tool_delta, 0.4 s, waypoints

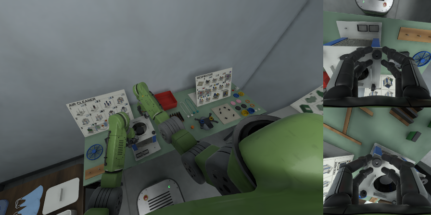R -122 705 489, 0 100 0, 78 0 -63, 19, tips 19 -18 147, 18 18 147, -18 18 146, -18 -18 147. L -200 705 276, 0 100 0, -90 0 -43, 20, tips 19 18 147, 18 -18 147, -18 -18 147, -18 18 147. Base. Head -21 52. Camera 888, 0 79 62, 100 0 0

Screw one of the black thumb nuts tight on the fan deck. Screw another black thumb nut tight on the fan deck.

R500500506500501393501t500501500i500501500m500500500r500500500 L500500506500501393499t500499500i500501500m500501500r500500499 B500500500 E500500
